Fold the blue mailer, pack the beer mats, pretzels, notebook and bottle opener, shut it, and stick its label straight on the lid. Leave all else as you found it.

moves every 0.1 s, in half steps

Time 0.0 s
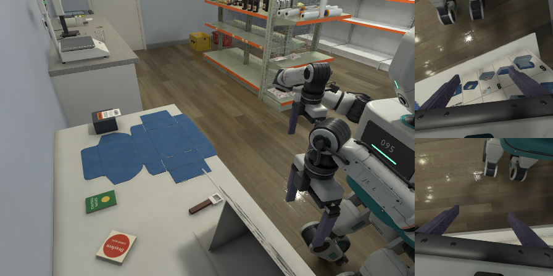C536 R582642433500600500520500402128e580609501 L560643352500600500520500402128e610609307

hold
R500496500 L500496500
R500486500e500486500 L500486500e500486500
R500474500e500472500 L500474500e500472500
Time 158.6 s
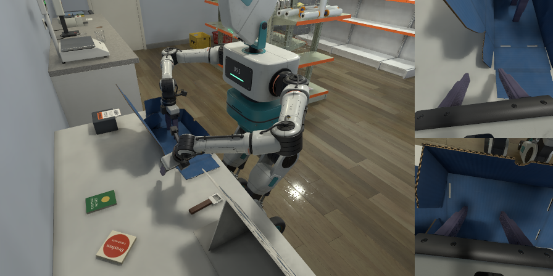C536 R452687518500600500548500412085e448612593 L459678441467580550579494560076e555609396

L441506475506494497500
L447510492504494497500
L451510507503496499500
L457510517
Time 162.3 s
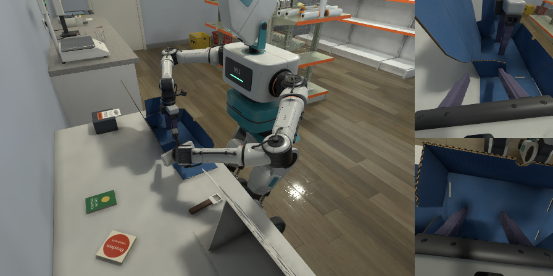C536 R452687518500600500547500411084e448612593 L456676468465553578585483550076e551624400

L483506527507502504500
L481504526505500503500
L481504526505498503500
L480506524
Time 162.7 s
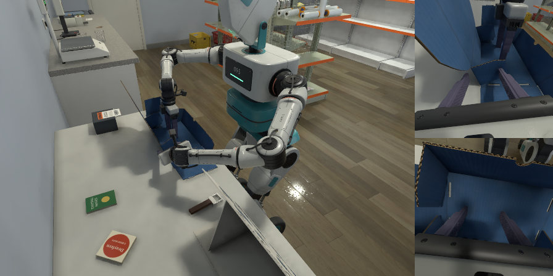C536 R452687518500600500547500411084e448612593 L452677474464548580586483548076e547627403

L482506520502498501500
L485504515
L489504512
L492502507
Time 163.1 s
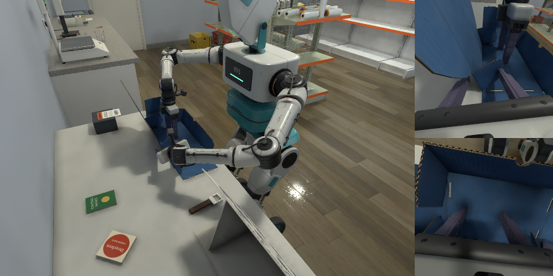C536 R452687518500600500547500411084e448612593 L449678478464547580586483549076e544629405

hold
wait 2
L497502501500500500460
L497502501500500500460
L500502500500500500460
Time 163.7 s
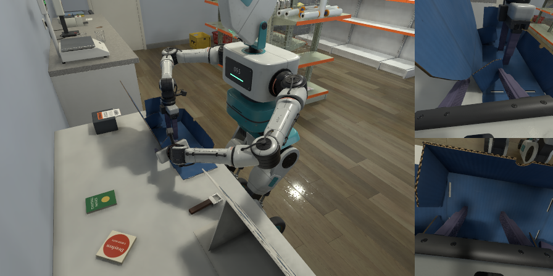C536 R452687518500600500547500411084e448612593 L449678478463547580586483549076e544629405

hold
hold
L496502498501500498460
L497502501501500498476
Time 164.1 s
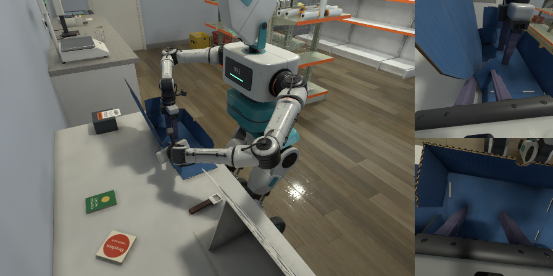C536 R452687518500600500547500411084e448612593 L449678478464547581586482549036e544629405

L497502501500500500500
hold
hold
hold
hold
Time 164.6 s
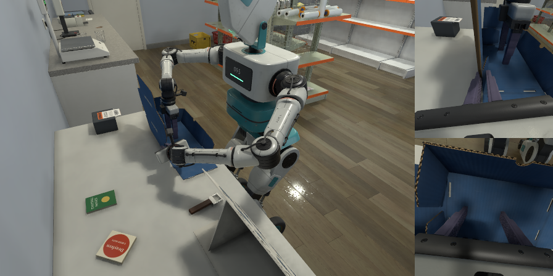C536 R452687518500600500547500412085e448612593 L449678478463547580586483549013e544629405

L501502503500500500540
L501502503500500500540
L501502503501500498540
L501502503501502498540
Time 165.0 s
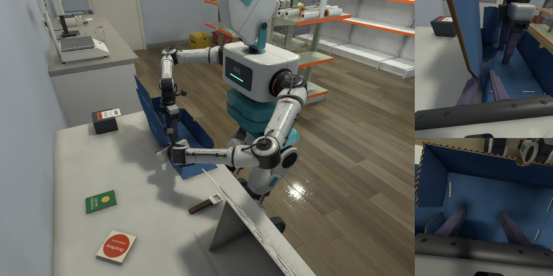C536 R452687518500600500547500412085e448612593 L449678478464547581586483549041e544629405

L497500501500500500540
L498500499500500500524
L498502499
hold
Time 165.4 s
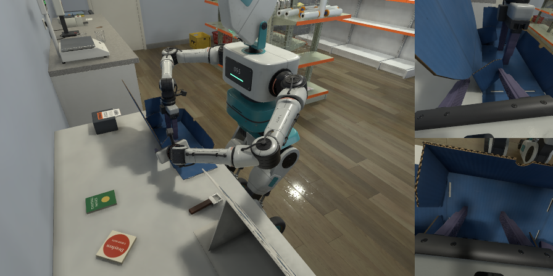C536 R452687518500600500547500412085e448612593 L449678478464547581586483548076e544629405

hold
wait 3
L504500497498500499500
L510500490496500498500
L519498478495500497500
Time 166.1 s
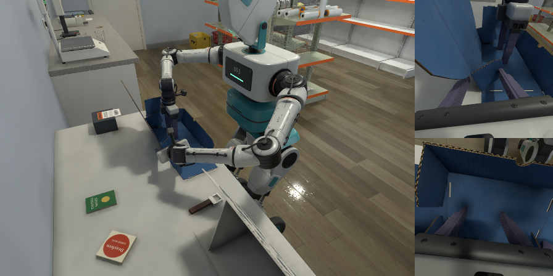C536 R452687518500600500547500412085e448612593 L450677477464548580586483549076e545628404

L525498470492502493500
L528498465488502493500
L528496461484504496500
L526494455482504499500e522462480
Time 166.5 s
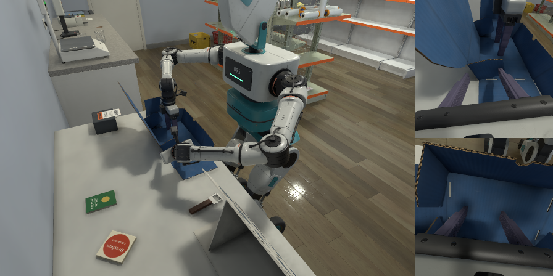C536 R452687518500600500547500412085e448612593 L456676470467556576586484549076e550623400

L527496453482502499500
L531498460483502498500
R503518504 L533500472484504500500
L541502483486502501500
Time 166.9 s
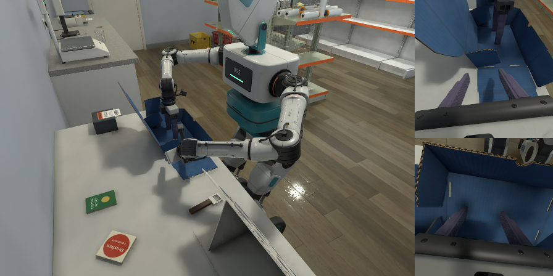C536 R452687518500600500547500412085e448612593 L464676461468566568587491549076e556616397

L549498493487502502500
R503520504 L555498500489502503500
L557500504489500503500
L557502504490500501500
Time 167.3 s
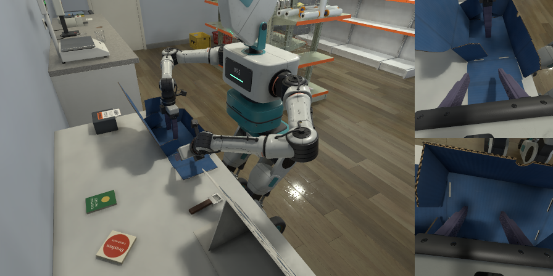C536 R452687518500600500547500412085e448612593 L476675461466571562587499549076e567612393

L554502502e547486493
L551504502e546490495
L551504507
L553504511503502499500
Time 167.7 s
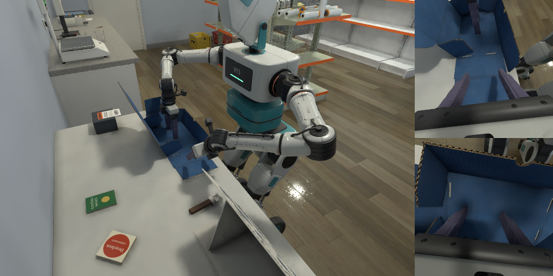C536 R452687518500600500547500412085e448612593 L488676461466572560587500549076e578610392

L551502514
L550504518504500502500
L548506521505500503500
L547506523506502506500
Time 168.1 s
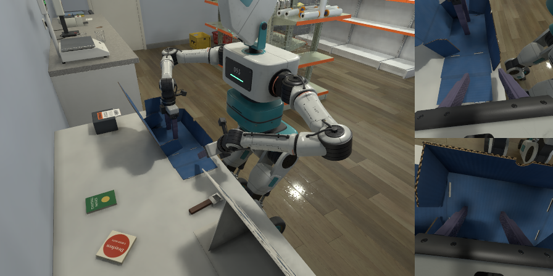C536 R452687518500600500547500412085e448612593 L499676465464570562587500549076e589610393

L547504527508502507500
L548506528510500507500
L551508528510500507500
L550506525508502507500
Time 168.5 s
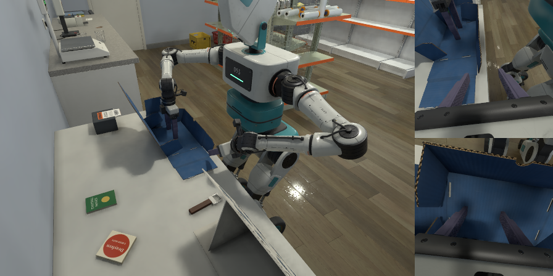C536 R452687518500600500547500412085e448612593 L511678471461563566587503549076e601611395

L544504524508502507500
L535504523508500507500
L526506523508500507500
L513508530506502506500
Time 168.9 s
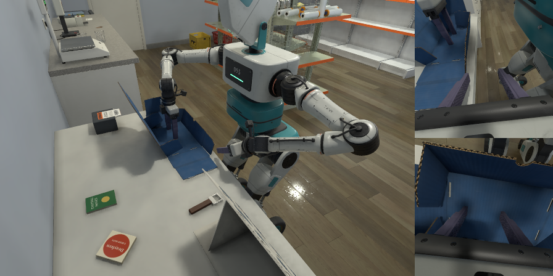C536 R452687518500600500547500412085e448612593 L519678476457557570587505549076e609610398

L503510540504502505500
L495508543503502504500
L493504537503500504500
L496504525
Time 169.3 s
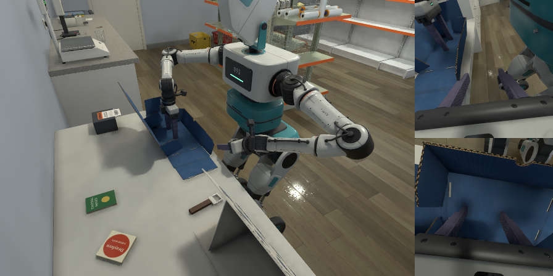C536 R452687518500600500547500412085e448612593 L519680485456554572587507548076e604613396

L497502510
hold
hold
hold
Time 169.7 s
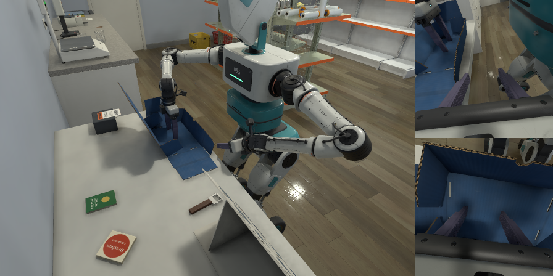C536 R452687518500600500547500412085e448612593 L519680486456553572587507549076e603614396

L493500496
L486500492502500501500
L482498491501500503500
L479494489501500503500
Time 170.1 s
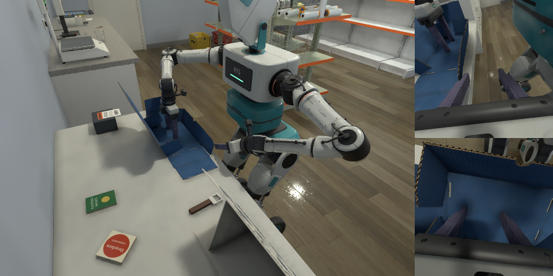C536 R452687518500600500547500412085e448612593 L516679485455552572587508549076e602614396

L474492488501500503500
L471494487500500504500e484498496
L472494485502502505500e484498496
L474496486
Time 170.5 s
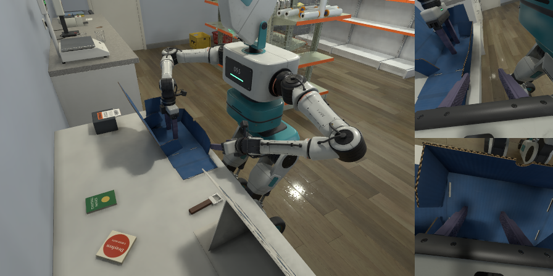C536 R452687518500600500547500412085e448612593 L510678482454550573587510548075e599614395

L471496491500500504500
L468496496502500505500
L468496501502500505500
L469498504502500505500
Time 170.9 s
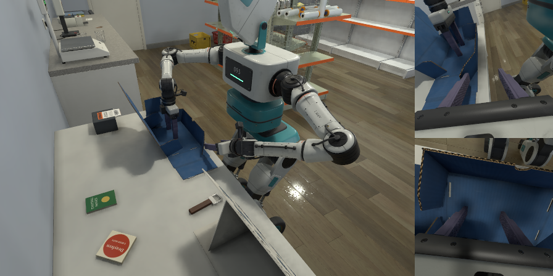C536 R452687518500600500547500412085e448612593 L504677481452548574587513548075e595615394

L469498506502500505500
L472500510500500504500
L472498514500500504500
L472500519500500504500
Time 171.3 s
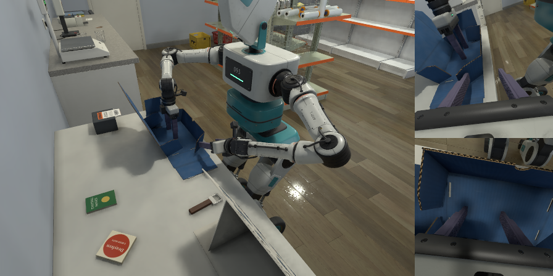C536 R452687518500600500547500412085e448612593 L498676484451546574586516548076e589618394

L473500522
L477502522499500502500
L480504524
L481504526499502502500
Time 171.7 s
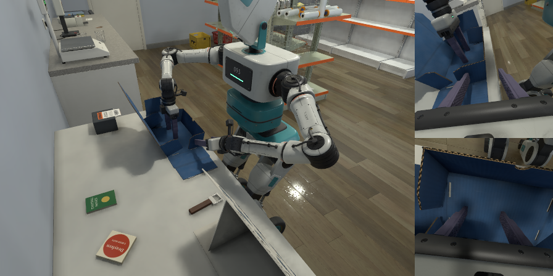C536 R452687518500600500547500412085e448612593 L493677489450545574586518548076e580618393

L483504527499502502500
L484506525499500502500
L485504528499500502500
L485504528
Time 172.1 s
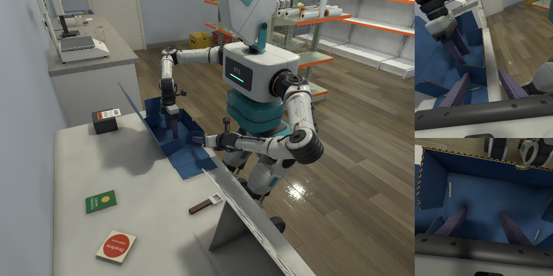C536 R452687518500600500547500412085e448612593 L490677495449544574586520547076e568614394

L486504526497500501500
L489504521
L491504516
L494504511
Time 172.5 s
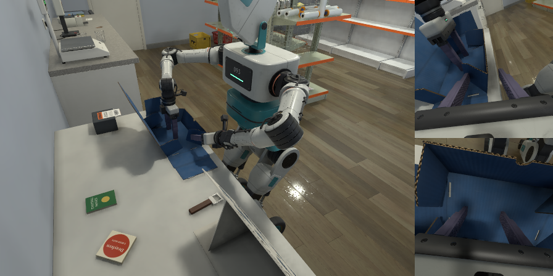C536 R452687518500600500547500412085e448612593 L488678500449545573586521547076e552603397

L496502507
hold
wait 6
L497502501500500500460
L497502501500500500460
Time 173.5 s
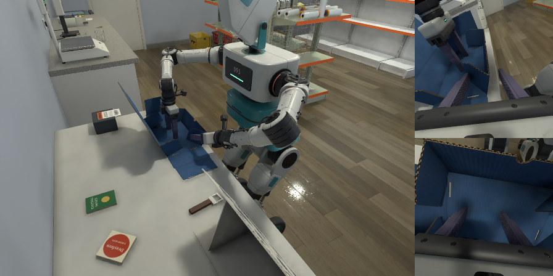C536 R452687518500600500547500412085e448612593 L488678500449545573586521547076e550603398

L499502502500500500460
hold
L500500500500500500460
L498500499500500500478
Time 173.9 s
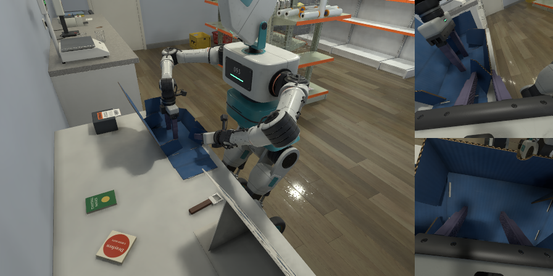C536 R452687518500600500547500412085e448612593 L488678500449545573586521547036e550602398

hold
hold
hold
L498502499501500498497
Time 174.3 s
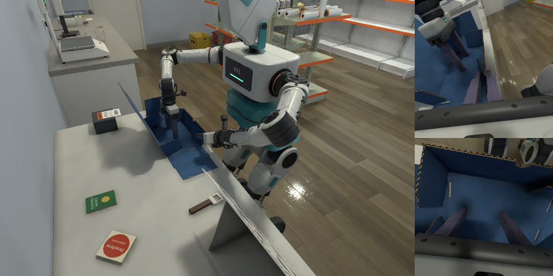C536 R452687518500600500547500412085e448612593 L488678500448545573586521547014e550602398

L500502500501500498493
hold
L498502499500502500506
hold
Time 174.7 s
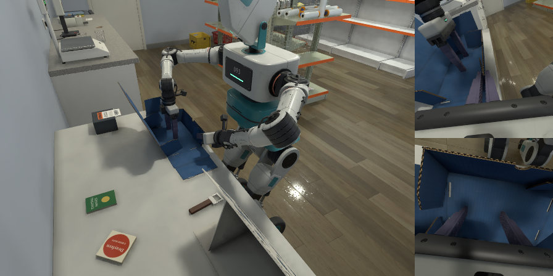C536 R452687518500600500547500412085e448612593 L488678500449545573586521547008e551603398

hold
hold
hold
hold
hold
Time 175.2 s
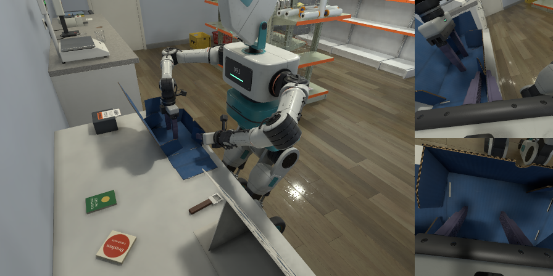C536 R452687518500600500547500412085e448612593 L488678500449545573586521547014e551604398

L499500502498500499540
L499500502498500499540
L497500501500500500540
L498500499500500500540
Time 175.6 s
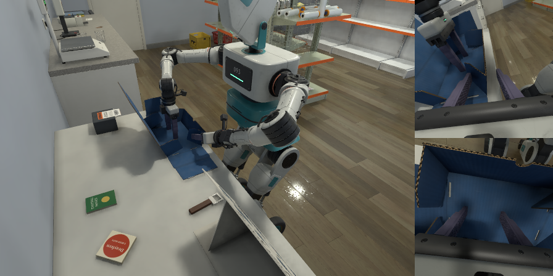C536 R452687518500600500547500412085e448612593 L488678500449545573586521547075e550602398

L498502499500500500533
hold
hold
hold
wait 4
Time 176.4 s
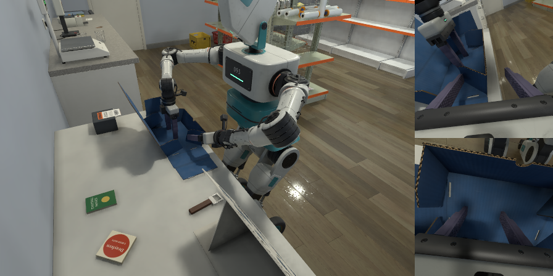C536 R452687518500600500547500412085e448612593 L488678500449545573586521547108e550602398

L500496500503500499500
L500486500505500498500
L501476498507502499500
L502468501512502499500
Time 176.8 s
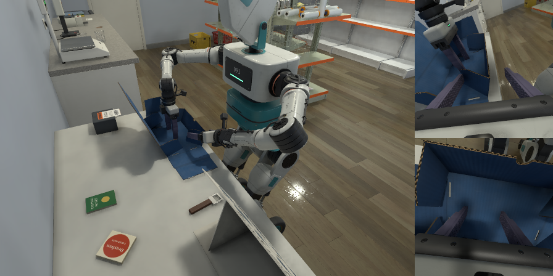C536 R452687518500600500547500412085e448612593 L488674500450542576586518547108e556606396

L502466496513500500500
L499462493513500500500
L498458495514500499500
L496454498516500500500
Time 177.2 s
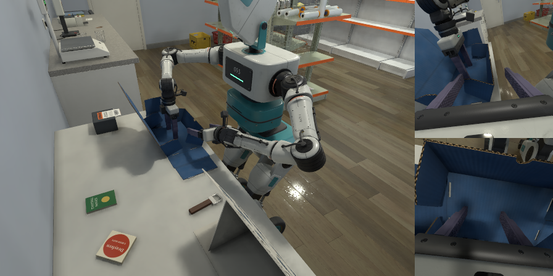C536 R452687518500600500547500412085e448612593 L488665499450534579586513549108e572622394

L494458499518502501500
L491466495519502499500
L484476491518500501500
L473488488515500501500
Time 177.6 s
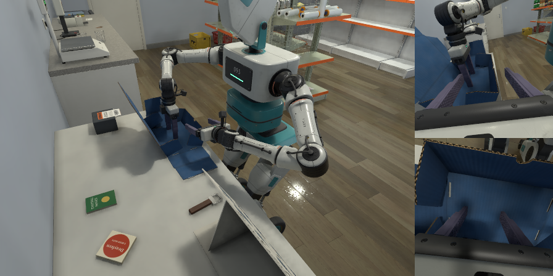C536 R452687518500600500547500412085e448612593 L486659497451524584587506549108e578630396

L465494486514502499500
L459498478513502498500
L457500475512500499500
L458504477
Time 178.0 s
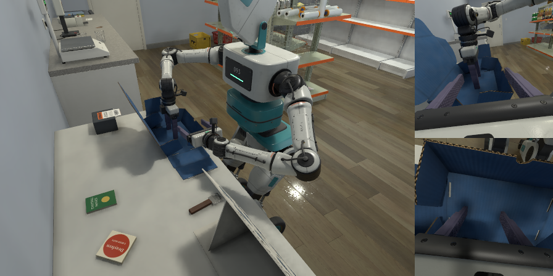C536 R452687518500600500547500412085e448612593 L477658493452516586587501549108e576637399

L461508479504498500500
L464512483
L469516486
L474514488500500500500
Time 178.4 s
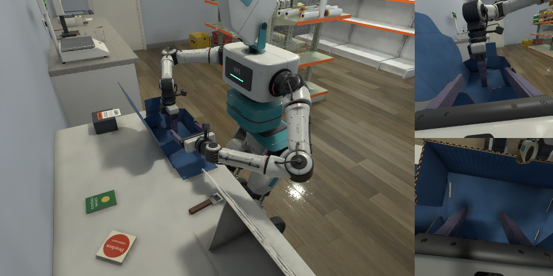C536 R452687518500600500547500412085e448612593 L470661489452515586587500549108e571641401

L482510491
L489504494
hold
hold
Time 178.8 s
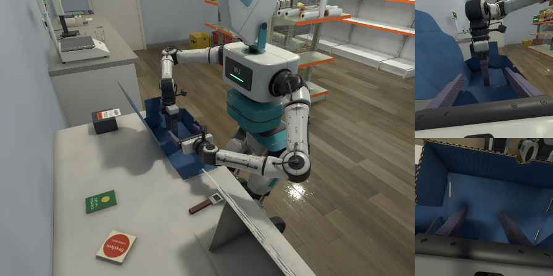C536 R452687518500600500547500412085e448612593 L468661488452515586587500549108e570642402

L496502500504500502500
L494502499505502503500
L495506502507504504500
L495508502510504503500e500534521
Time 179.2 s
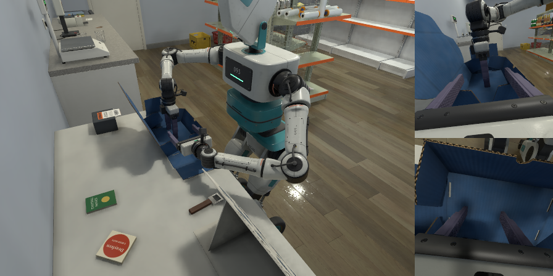C536 R452687518500600500547500412085e448612593 L468662488453510588588500547108e569645404

L497510501e504532518
L498512499502500501500e505520512
L498512499e504514509
L498514499e505512507
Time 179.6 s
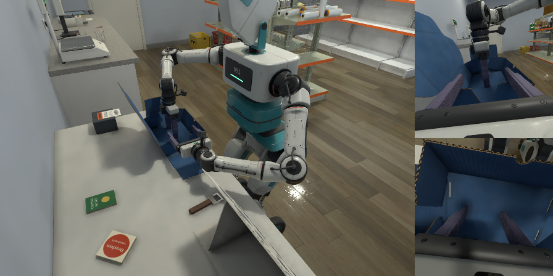C536 R452687518500600500547500412085e448612593 L467663488454507588589500546107e570650407

R503518504 Le504508505
hold
R503520504
hold
L500514500498500499479
L500516500
L498518499
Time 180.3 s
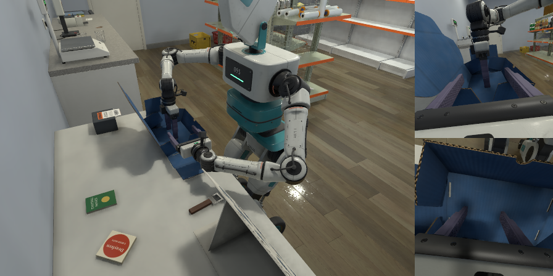C536 R452687518500600500547500412085e448612593 L467663488454507588588500547103e570651408

L498520499
L498516499
hold
hold
L501520498499500497478
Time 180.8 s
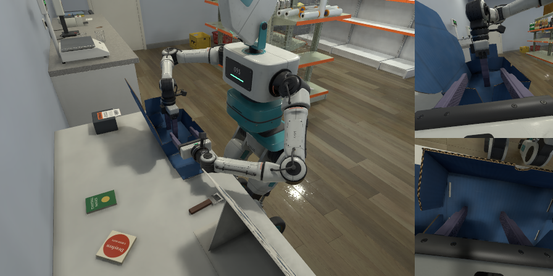C536 R452687518500600500547500412085e448612593 L467664488454507588589501546086e570651408

L500524500
L500526500
L500524500
hold
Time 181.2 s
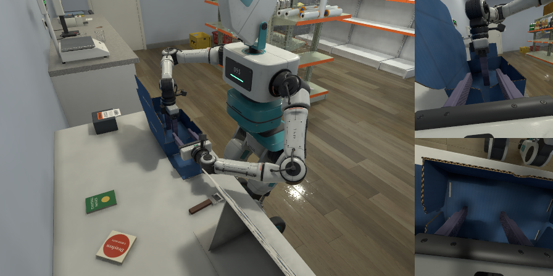C536 R452687518500600500547500412085e448612593 L467665488454506588589501546063e570652409

L500518500
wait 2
L500522500497500496485
L501524498
L501526498
L501528498
